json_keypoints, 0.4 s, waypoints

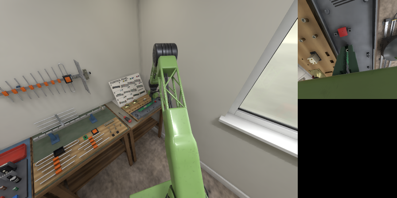R 905 -135 20, 0 0 -100, -87 -49 0, 8. Base. Camera 25 170 701, 79 -23 -56, -28 -96 0
{"arm": {"points": [904.9, -135.1, 139.8, 917.0, -128.3, 19.8, 892.8, -141.9, 19.8]}, "base": [0.0, 0.0, 0.000]}

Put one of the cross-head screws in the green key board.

{"arm": {"points": [905.1, -134.0, 139.2, 923.1, -124.8, 19.0, 886.6, -145.3, 19.3]}, "base": [0.0, -0.1, 0.000]}
